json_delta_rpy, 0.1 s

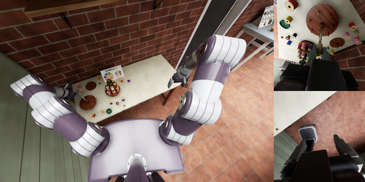R 385 -339 1132, 0 0 -100, 0 -100 0, 94. L 453 459 999, 33 -30 -90, 68 73 0, 21. Base. Camera 9 -6 1740, 51 -5 -86, -10 -100 0

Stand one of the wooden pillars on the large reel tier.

{"left": {"position": {"x": 0.5, "y": -0.2, "z": -15.2}, "grip": 0.12}}
